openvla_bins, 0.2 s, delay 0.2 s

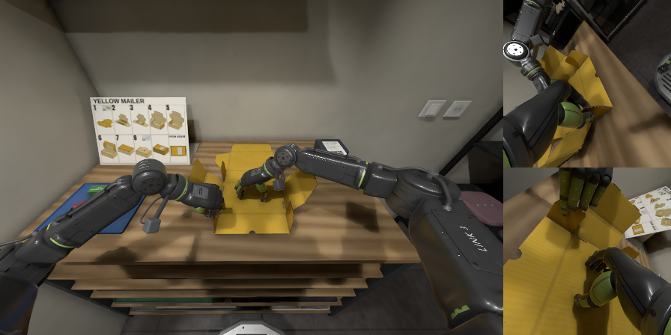R 0 112 623, -1 77 64, -98 -12 13, 63, tips 15 8 124, 21 87 125, 4 85 125, -12 87 122, -27 88 110. L -116 146 518, 1 62 78, -100 7 -4, 0, tips 15 -40 124, 17 -52 126, 6 -43 72, -10 -40 64, -21 -39 58. Base. Head 0 40. Camera 502, 0 -77 -64

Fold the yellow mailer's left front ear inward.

128 128 128 128 128 128 187 128 128 128 128 128 128 128 128 128 128 128 128 128 128 128 127 117 135 107 129 127 0 128 128 128 128 128 128 128 128 127 128 128 127 128 128 127 128 128 128 128 128
